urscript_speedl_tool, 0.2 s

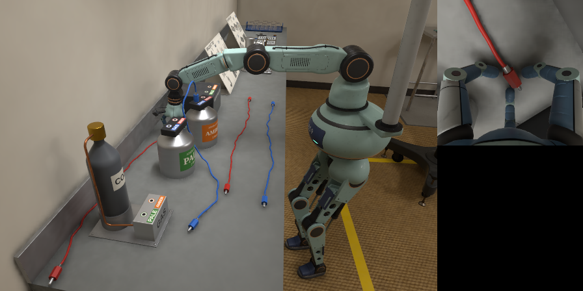R -203 695 1231, -9 100 3, -1 -3 100, 42, tips 0 -29 133, 25 15 132, -25 14 132. Base. Camera 1516, 0 53 85, 100 -1 0

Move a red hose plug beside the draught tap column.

speedl(in_tool([0.000, 0.000, 0.000, 0.00, 0.00, 0.00]), a=5)
rq_move(197)
set_thumb([0.000, 0.015, 0.000])
set_index([-0.011, -0.005, 0.000])
set_middle([0.011, -0.005, -0.001])
set_base([0.000, 0.000, 0.00])
